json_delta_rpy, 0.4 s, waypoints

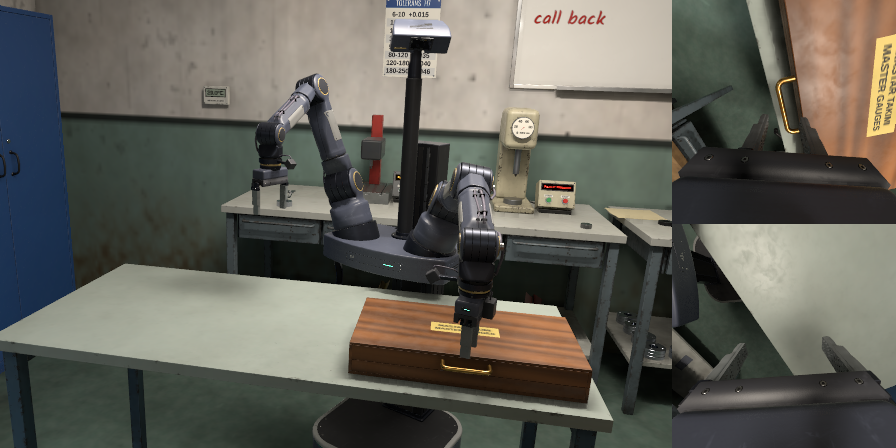R 394 -241 265, 0 0 -100, 100 0 0, 108. L 597 501 115, -4 -1 -100, -99 -14 4, 43. Base. Camera 1637 886 636, -79 -56 -24, -58 81 3

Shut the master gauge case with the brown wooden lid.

{"right": {"rotation": {"roll": -0.1, "pitch": 0.0, "yaw": 0.0}}, "left": {"position": {"x": -2.4, "y": 0.7, "z": 4.5}, "rotation": {"roll": 0.2, "pitch": -0.9, "yaw": -16.6}, "grip": 0.55}}
